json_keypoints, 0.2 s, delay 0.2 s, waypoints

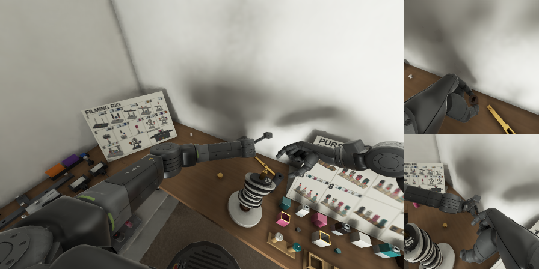R 428 -189 992, -20 50 -84, 93 37 0, 43, tips 15 7 125, 15 86 125, 7 44 74, -10 40 66, -22 39 59. L 614 -98 832, 24 -44 -87, -88 -48 0, 10, tips 15 -29 124, 15 -64 125, 7 -45 62, -10 -42 56, -22 -42 51. Base. Head 15 42. Camera 90 18 1397, 70 20 -69, 26 -97 -1
{"right": {"points": [452.0, -249.3, 1093.1, 398.7, -200.7, 992.1, 457.6, -177.1, 992.2], "thumb": [15.1, 6.6, 124.6], "index": [14.8, 86.2, 125.5], "middle": [6.5, 43.9, 73.9], "ring": [-9.9, 40.1, 65.8], "little": [-21.5, 39.1, 59.2]}, "left": {"points": [585.5, -45.8, 936.1, 601.0, -105.4, 832.0, 627.5, -90.8, 832.0], "thumb": [15.2, -29.4, 124.2], "index": [15.0, -64.4, 125.4], "middle": [6.9, -45.0, 62.2], "ring": [-10.3, -42.1, 55.9], "little": [-21.8, -41.7, 50.7]}, "base": [0.0, 0.0, 0.000], "head": [0.264, 0.724]}

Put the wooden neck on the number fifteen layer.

{"right": {"points": [451.7, -249.2, 1093.0, 398.4, -199.9, 992.3, 457.5, -176.7, 992.4], "thumb": [15.7, 6.8, 124.6], "index": [14.6, 86.5, 125.4], "middle": [6.5, 43.9, 74.0], "ring": [-9.9, 40.1, 65.9], "little": [-21.3, 39.1, 59.3]}, "left": {"points": [590.5, -32.6, 1026.2, 592.2, -93.0, 922.0, 611.8, -89.2, 922.0], "thumb": [17.1, -49.6, 117.5], "index": [18.0, -45.7, 118.4], "middle": [6.9, -45.1, 62.2], "ring": [-10.5, -42.3, 55.6], "little": [-21.1, -40.7, 51.3]}, "base": [0.1, -0.1, 0.000], "head": [0.266, 0.724]}
